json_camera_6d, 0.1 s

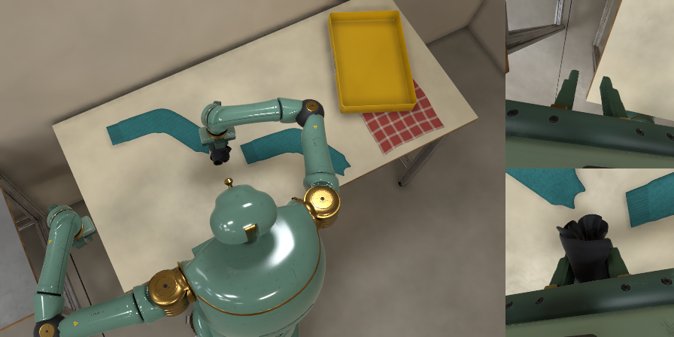R -117 -76 1894, -3 37 93, 97 -22 12, 38. L -524 223 1737, -4 37 93, 86 -46 22, 33. Base. Camera 2679, 3 -37 -93
{"right": {"position": [-0.117, -0.076, 1.894], "rotation": [-0.252, -0.903, 0.349, 0.967, -0.222, 0.124], "gripper": 0.038}, "left": {"position": [-0.524, 0.223, 1.737], "rotation": [-0.512, -0.806, 0.297, 0.858, -0.465, 0.218], "gripper": 0.033}, "base": [0.000, 0.000, 0.000]}

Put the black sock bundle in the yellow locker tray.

{"right": {"position": [-0.117, -0.076, 1.894], "rotation": [-0.251, -0.903, 0.349, 0.967, -0.222, 0.123], "gripper": 0.037}, "left": {"position": [-0.525, 0.224, 1.737], "rotation": [-0.512, -0.806, 0.296, 0.858, -0.465, 0.217], "gripper": 0.033}, "base": [0.017, -0.027, -0.031]}
